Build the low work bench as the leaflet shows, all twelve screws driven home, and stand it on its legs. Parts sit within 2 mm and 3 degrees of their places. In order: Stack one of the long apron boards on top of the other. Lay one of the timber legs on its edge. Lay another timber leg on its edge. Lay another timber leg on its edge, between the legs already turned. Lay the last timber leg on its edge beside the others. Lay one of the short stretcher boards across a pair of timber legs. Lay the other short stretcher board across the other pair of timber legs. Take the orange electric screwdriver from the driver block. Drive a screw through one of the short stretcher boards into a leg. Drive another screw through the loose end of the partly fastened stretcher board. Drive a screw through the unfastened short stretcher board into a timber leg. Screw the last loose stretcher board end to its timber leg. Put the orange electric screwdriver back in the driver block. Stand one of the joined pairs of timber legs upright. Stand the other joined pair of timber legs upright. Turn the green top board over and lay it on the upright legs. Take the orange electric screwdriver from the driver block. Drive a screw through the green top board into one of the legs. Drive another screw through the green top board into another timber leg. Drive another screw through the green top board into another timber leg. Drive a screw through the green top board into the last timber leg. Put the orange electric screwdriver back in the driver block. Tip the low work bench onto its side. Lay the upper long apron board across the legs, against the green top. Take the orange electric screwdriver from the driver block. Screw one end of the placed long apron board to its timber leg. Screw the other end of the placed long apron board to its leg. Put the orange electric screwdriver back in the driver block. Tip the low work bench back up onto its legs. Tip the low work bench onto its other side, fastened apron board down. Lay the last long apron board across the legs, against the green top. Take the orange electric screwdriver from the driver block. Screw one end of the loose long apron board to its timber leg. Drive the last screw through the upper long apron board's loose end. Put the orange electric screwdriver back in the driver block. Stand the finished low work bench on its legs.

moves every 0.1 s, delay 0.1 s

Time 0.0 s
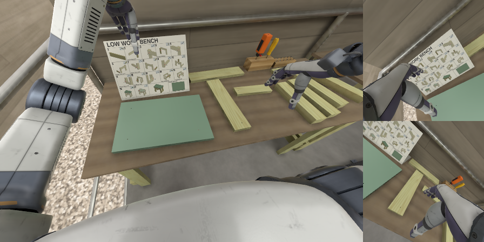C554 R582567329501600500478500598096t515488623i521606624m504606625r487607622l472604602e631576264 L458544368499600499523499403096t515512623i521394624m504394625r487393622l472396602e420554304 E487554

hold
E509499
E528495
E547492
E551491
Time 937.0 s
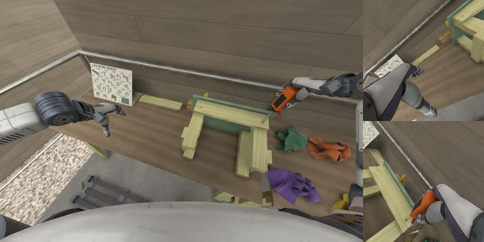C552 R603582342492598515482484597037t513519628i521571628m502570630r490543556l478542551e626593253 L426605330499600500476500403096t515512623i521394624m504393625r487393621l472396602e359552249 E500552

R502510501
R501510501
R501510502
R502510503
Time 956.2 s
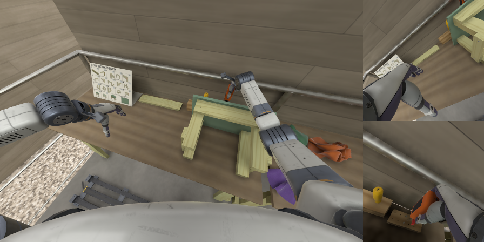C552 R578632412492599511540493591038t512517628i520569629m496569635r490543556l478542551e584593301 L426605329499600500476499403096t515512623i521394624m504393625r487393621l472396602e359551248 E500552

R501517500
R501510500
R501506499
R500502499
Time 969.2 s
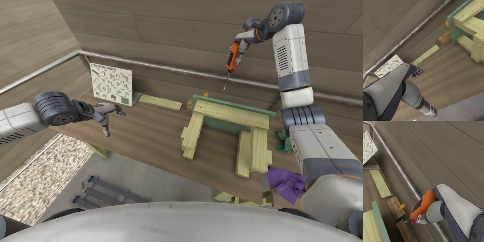C552 R558564395488599511473486595037t511517628i520569629m496569635r490543556l478542551e592573307 L426605329499600500476499403096t515512623i521394624m504393625r487393621l472396602e359552248 E500552

R457499467500481498500
R454503466500481498500
R454502466501481498500
R454502466500482499500
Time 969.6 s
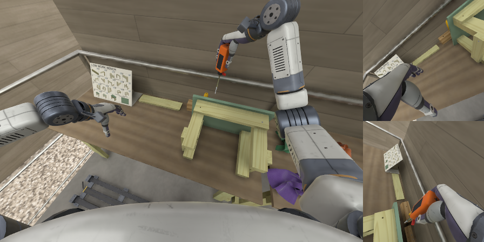C552 R541562381489599510448486584037t511517628i520569629m496569635r490543556l478542551e589576308 L426605329499600500476499403096t515512623i521394624m504393625r487393621l472396602e359551248 E500552

R457503467500484499500
R467507475500488499500
R478509483500491499500
R489510491500495500500
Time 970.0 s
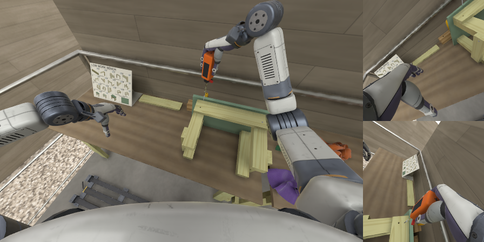C552 R526563370489599508432486572037t511517628i520569629m496569635r490543556l478542551e585580308 L426605329499600500476499403096t515512623i521394624m504393625r487393621l472396602e359551248 E500552

R496508496
R499505499
R500500500
hold
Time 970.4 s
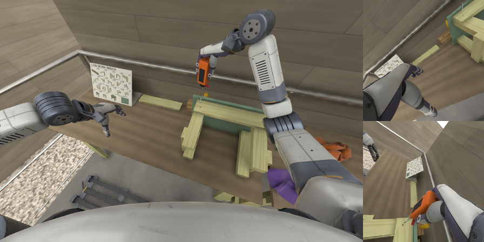C552 R521567366489599508427486567037t511517628i520569629m496569635r490543556l478542551e584582307 L426605329499600500476499403096t515512623i521394624m504393625r487393621l472396602e359551248 E500552

hold
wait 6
R502498499
R503497498500500499500
R503499498
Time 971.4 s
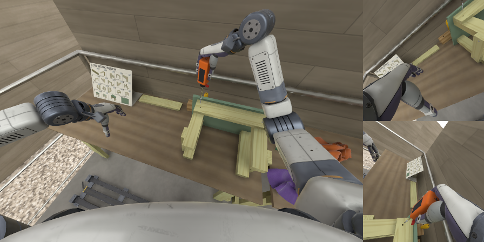C552 R521567366488599508427486567037t511517628i520569629m496569635r490543556l478542551e584582307 L426605329499600500476499403096t515512623i521394624m504393625r487393621l472396602e359551248 E500552

R501501498
hold
hold
hold
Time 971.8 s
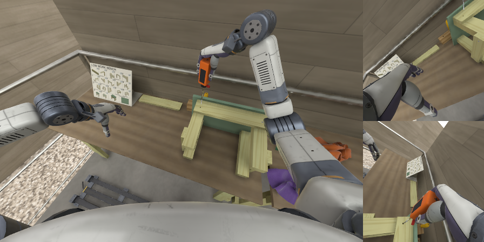C552 R522568366489599508427487567037t511517628i520569629m496569635r490543556l478542551e585582307 L426605329499600500476499403096t515512623i521394624m504393625r487393621l472396602e359551248 E500552

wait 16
R500500500
R500503500
R500507501
R500511502
R500512502
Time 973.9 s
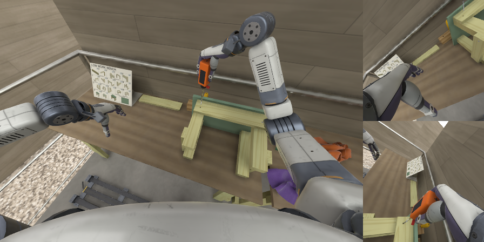C552 R522569366489599508427487567037t511517628i520569629m496569635r490543556l478542551e585583306 L426605329499600500476499403096t515512623i521394624m504393625r487393621l472396602e359551248 E500552

R500512502
R500510501
R500508501
R500507501
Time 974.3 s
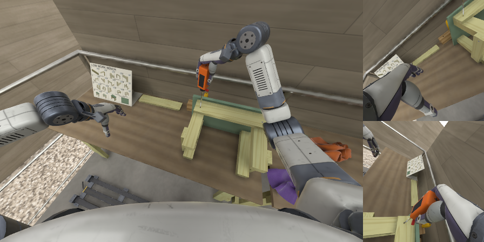C552 R522574367489599508427487567037t511517628i520569629m496569635r490543556l478542551e585586305 L426605329499600500476499403096t515512623i521394624m504393625r487393621l472396602e359551248 E500552

R500506501
R500504500
R500502500
hold
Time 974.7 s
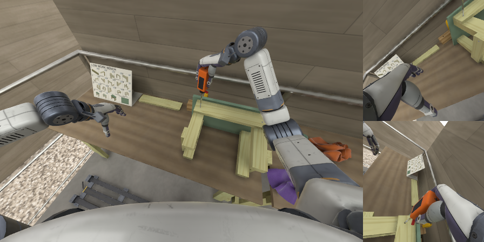C552 R522577367489599508427487567037t511517628i520569629m496569635r490543556l478542551e585588304 L426605329499600500476499403096t515512623i521394624m504393625r487393621l472396602e359551248 E500552

hold
hold
R500501500
R500504500
R500506500
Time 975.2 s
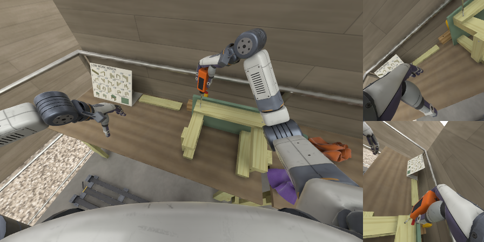C552 R522578368489599508427487567037t511517628i520569629m496569635r490543556l478542551e586588304 L426605329499600500476499403096t515512623i521394624m504393625r487393621l472396602e359551248 E500552

R500504500
R500503501
R500503501
R500502500
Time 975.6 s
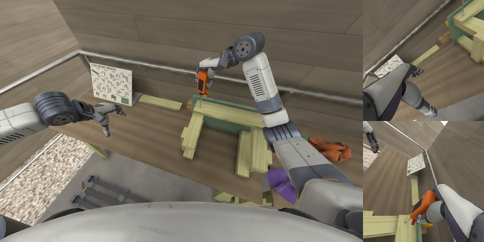C552 R522580368489599508427487567037t511517628i520569629m496569635r490543556l478542551e586589303 L426605329499600500476499403096t515512623i521394624m504393625r487393621l472396602e359551248 E500552

R500501500
R500501500
R500502500
hold
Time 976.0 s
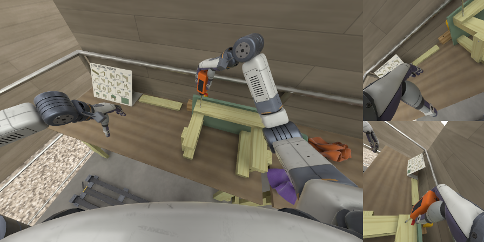C552 R522581368489599508427487567037t511517628i520569629m496569635r490543556l478542551e586590303 L426605330499600500476499403096t515512623i521394624m504393625r487393621l472396602e359552249 E500552

hold
hold
R500503501
R500504501
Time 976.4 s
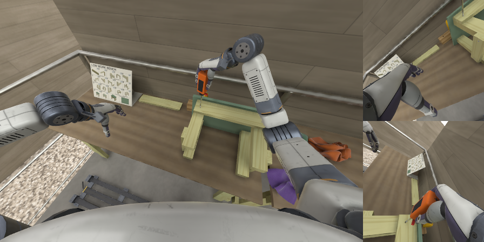C552 R522581368489599508427487567037t511517628i520569629m496569635r490543556l478542551e586590303 L426605330499600500476499403096t515512623i521394624m504393625r487393621l472396602e359552249 E500552

R500506501
R500507502
R500507502
R500508502
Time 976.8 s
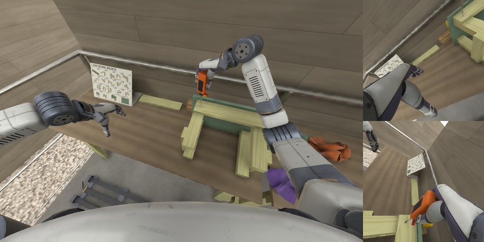C552 R522581369489599509427486567037t511517628i520569629m496569635r490543556l478542551e586590303 L426605330499600500476500403096t515512623i521394624m504393625r487393621l472396602e359552249 E500552

hold
R501508502
hold
R501509502
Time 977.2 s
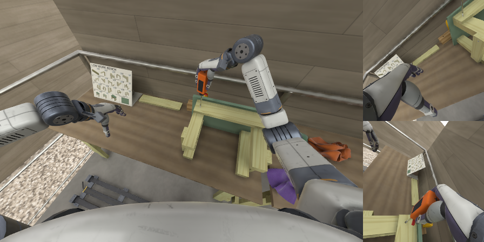C552 R522581369490599509427486567037t511516628i520569629m496569635r490543556l478542551e586590303 L426605330499600500476500403096t515512623i521394624m504393625r487393621l472396602e359552249 E500552

R501509502
R501510502
hold
hold
